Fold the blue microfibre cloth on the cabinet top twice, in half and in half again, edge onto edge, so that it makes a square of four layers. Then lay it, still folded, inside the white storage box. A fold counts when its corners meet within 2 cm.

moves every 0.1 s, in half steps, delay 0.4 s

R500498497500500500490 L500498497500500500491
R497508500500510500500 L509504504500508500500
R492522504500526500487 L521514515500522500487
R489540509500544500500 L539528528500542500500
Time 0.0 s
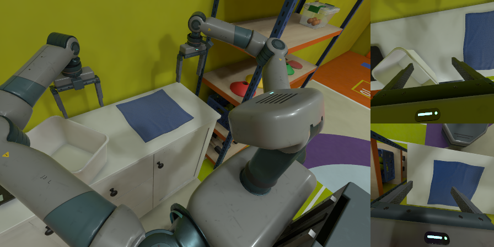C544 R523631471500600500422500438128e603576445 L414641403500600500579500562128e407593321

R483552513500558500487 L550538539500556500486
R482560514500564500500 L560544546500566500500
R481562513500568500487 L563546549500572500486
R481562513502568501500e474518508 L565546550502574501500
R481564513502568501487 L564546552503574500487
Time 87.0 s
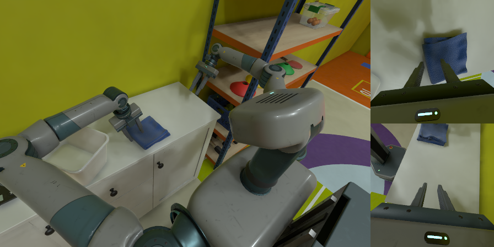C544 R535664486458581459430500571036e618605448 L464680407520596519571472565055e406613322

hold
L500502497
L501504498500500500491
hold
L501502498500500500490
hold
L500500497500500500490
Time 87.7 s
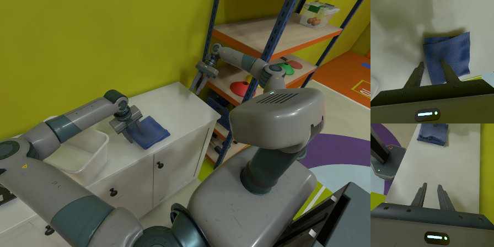C544 R535664486458581459430500571036e618605448 L464682407520596519571472565055e406615322

L500502497
L500504497500500500490
hold
L500504497500500500491
L500504497500500500491
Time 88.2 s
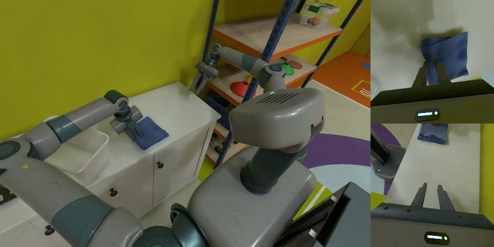C544 R535664486458581459430500571036e618605448 L464683408520596519571472565027e406615323

L500506497499500502493
L500506497499500502493
L500506497499500502493
L498506496499500502493
L498506496500500500494
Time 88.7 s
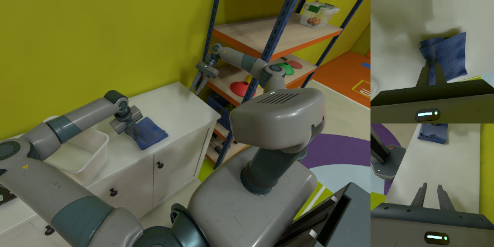C544 R535664486458581459430500571036e618605448 L465683408521596519571472565015e406615322

hold
hold
L498506496499500502500
hold
hold
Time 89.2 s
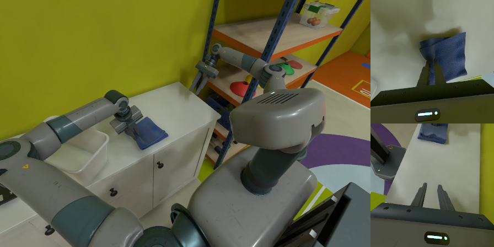C544 R535664486458581459430500571036e618605448 L465683408521596519571472565013e406615323

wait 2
L503486500495500506500
L506466502491500509500
L511434508487500515500
L516410512484500518500
L519392514482500521500
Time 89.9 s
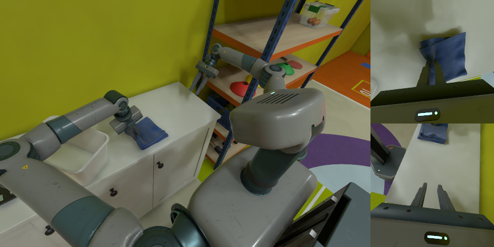C544 R535664486458581459430500571036e618605448 L465683408521596519571472565013e406616322

L517386510479500522500e562404568
L509382504480502520500e560404556
L499380494483504520500
L486376482489520515500
L476370472493538510500
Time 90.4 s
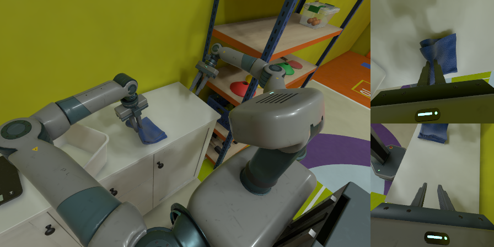C544 R535664486458581459430500571036e618605448 L467668410510599510573486567012e412605331

L464368461498552503500
L457368454499554502500
L449370448499554502500e489428450
L444376441499554502500e490416439
L432390430497554500500e485412419
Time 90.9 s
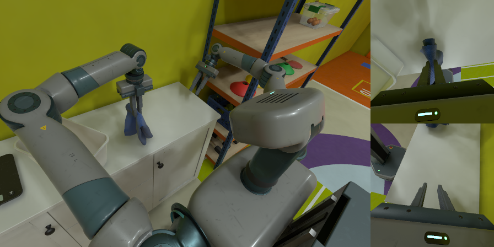C544 R535664486458581459430500571036e618605448 L466643408500600500582500558012e420587337

L420412419498554499500e473436408
L408440408498554499500e462454396
L400464400500554500500e451482390
L395482396500552500500e448500388
L395492396500550500500e452504386
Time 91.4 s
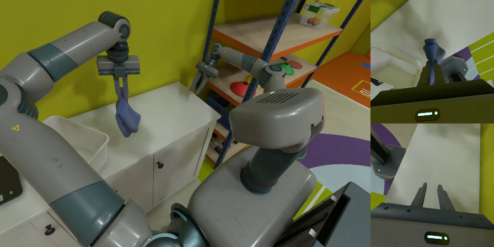C544 R535664486458581459430500571036e618605448 L454619397499600500597501523011e417572326

L397496397497546500500e459510390
L403498402497544500500e464516400
L420498417499538502500e475510415
L437498437500530500500e485502432
L462498460e495496459
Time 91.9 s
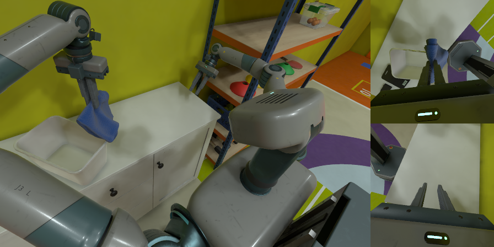C544 R535664486458581459430500571036e618605448 L434613378500600500599500486010e408567302

hold
L494498491499504502500
hold
hold
hold
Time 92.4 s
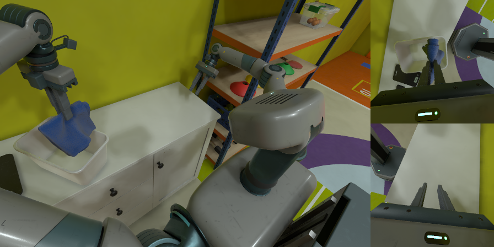C544 R535664486458581459430500571036e618605448 L420613364500600500594500465010e403568284

hold
hold
hold
hold
hold
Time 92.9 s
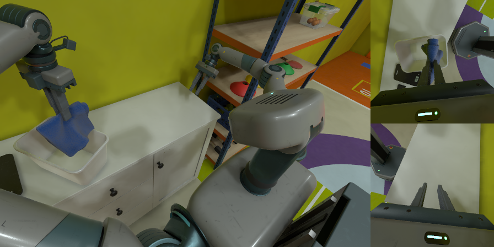C544 R535664486459581459430500571036e618605448 L420613364499600499593501464010e403567283

hold
hold
hold
hold
hold
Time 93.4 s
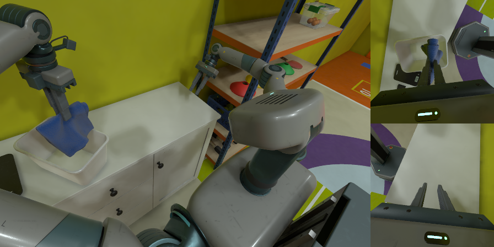C544 R535664486459581459430500571036e618605448 L420613364499600499593501464010e403567283

hold
hold
hold
hold
hold
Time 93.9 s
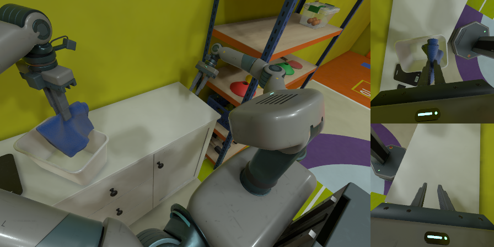C544 R535664486459581459430500571036e618605448 L420613364499600499593501464010e403567283

hold
hold
hold
hold
hold
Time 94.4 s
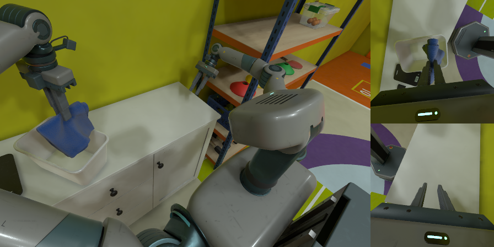C544 R535664486459581459430500571036e618605448 L420613364499600499593501464010e403567283

hold
hold
hold
hold
hold
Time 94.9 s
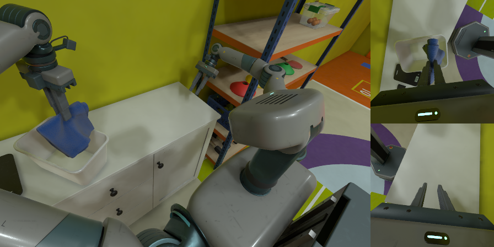C544 R535664486459581459430500571036e618605448 L420613364499600499593501464010e403567283

hold
hold
hold
hold
hold
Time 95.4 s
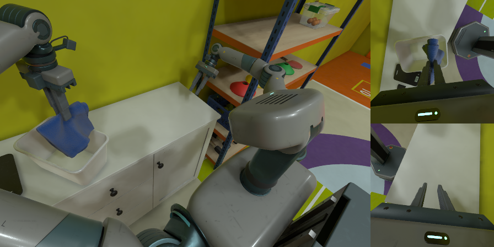C544 R535664486459581459430500571036e618605448 L420613364499600499593501464010e403567283

hold
hold
hold
hold
hold
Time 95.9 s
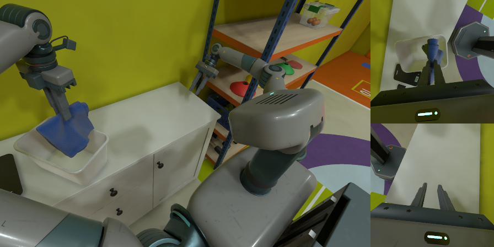C544 R535664486459581459430500571036e618605448 L420613364499600499593501464010e403567283

hold
hold
L504518495
L509542491501502498500
L514572488
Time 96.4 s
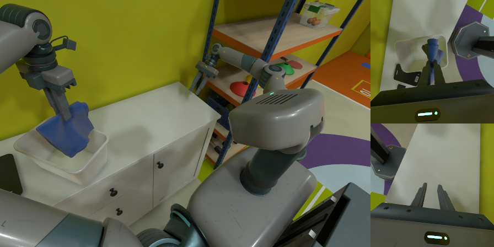C544 R535664486459581459430500571036e618605448 L420613364499600499593501464010e403567283

L516594485
L519608481e479546487
L521614481
L523616482501502498500
L521616481
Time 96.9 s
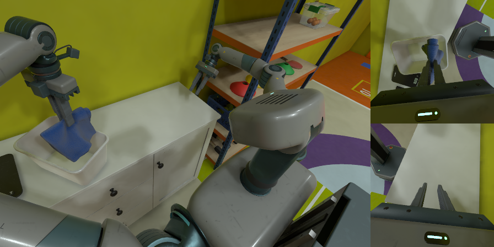C544 R535664486458581459430500571036e618605448 L421620363499600500593501464010e401570282

L511610485
L496600492e485550497
L468578506e489540502
L444554519e492532507
L424538526e495526511
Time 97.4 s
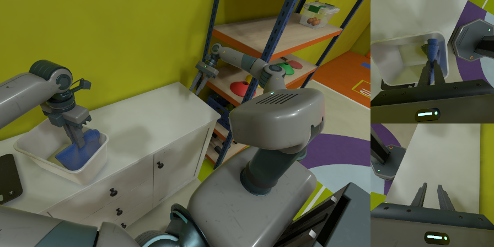C544 R535664486458581459430500571036e618605448 L425644360499600500593500464010e397580280

L416532530
L419536530
L422544529
L426552527
L428554527
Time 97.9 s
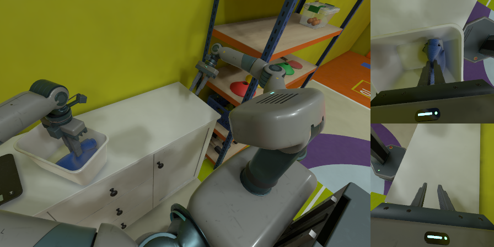C544 R535664486458581459430500571036e618605448 L416658362501600500593499463010e395588280

L433554523
L439550522
L444544519e501520526
L453538517
L466524512
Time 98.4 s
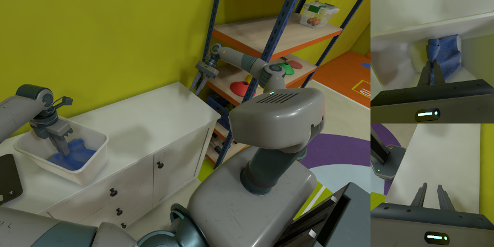C544 R535664486459581459430500571036e618605448 L401667368501600500593499463010e394594283

hold
hold
hold
hold
hold
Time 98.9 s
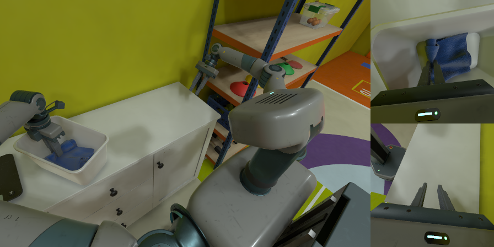C544 R535664486459581459430500571036e618605448 L391676372500600500593499463010e394599287

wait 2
L500498497500500500530
L500498497500502500536
hold
L501496498500500500500
L502480497
L502462497
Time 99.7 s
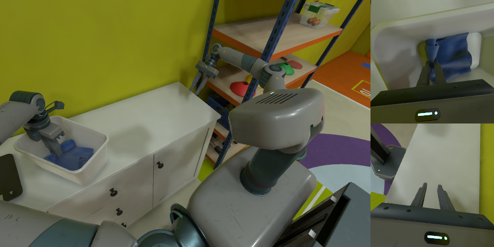C544 R535664486458581459430500571036e618605448 L390676372500600500593500463028e394599287

L502440497
L504426495500500500514
L508418496
L514412495500500500540e508462503
L520404493500500500529e510452500
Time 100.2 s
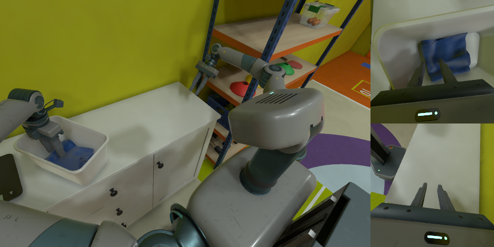C544 R535664486459581459430500571036e618605448 L390673372500600500593500463046e394598287

L527396490500500500529
L533390489
L533392489500500500513
L529406491
L523426492
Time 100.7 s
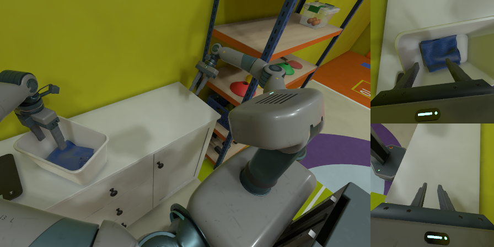C544 R535664486459581459430500571036e618605448 L393655372500600500593500463104e395591286

L514454495
hold
L502492497
hold
hold
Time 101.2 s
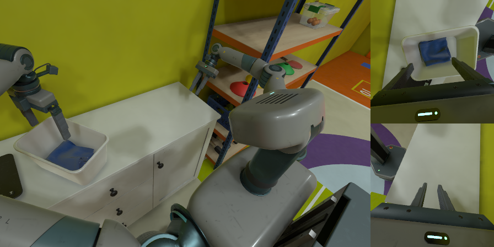C544 R535664486458581459430500571036e618605448 L398636370500600500593501463128e397582285

L519498494502500504500e502492497
L541500491503500510500e503486492
L575500485507500518500
L600498482509500521500
L617498479511500525500
L623498478511500525500
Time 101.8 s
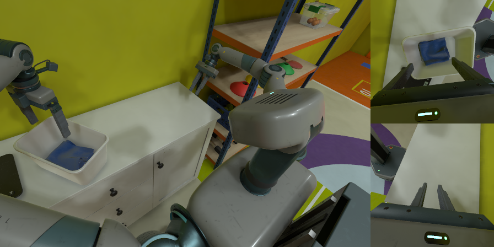C544 R535664486459581459430500571036e618605448 L399635370500600500593501463128e398580285

L625498478510500527500e520458527
L625498478510500527500e528450543
L625498475510500527500e536442556
L621498477509502524500e542442568
L604498480509502521500
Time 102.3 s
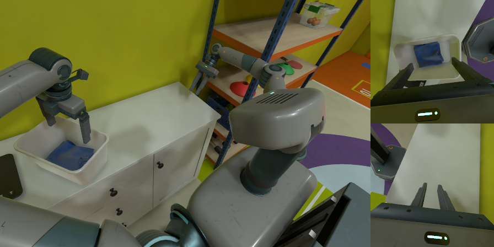C544 R535664486458581459430500571036e618605448 L418635367484598506592517464128e399575283

L582498483507500515500
L550498489503500510500
hold
L508500496
hold
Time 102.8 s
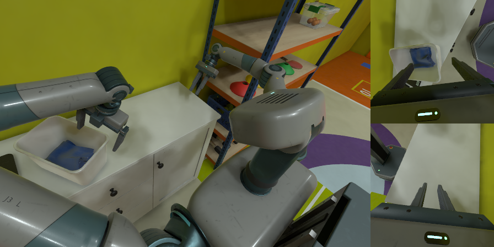C544 R535664486458581459430500571036e618605448 L443635363465593514586537466128e407564294

hold
hold
hold
L481498499499500494489
L457496501497500488467
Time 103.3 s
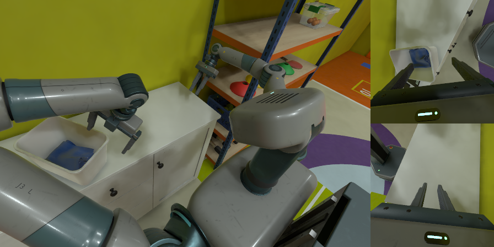C544 R535664486459581459430500571036e618605448 L449635362461591515585542466128e410560299

L426494503494500478500
L402494505490500470480
L388498507488500466500
L382506508488500466485
L385520508488500466500
L394536506488500469500e476556475
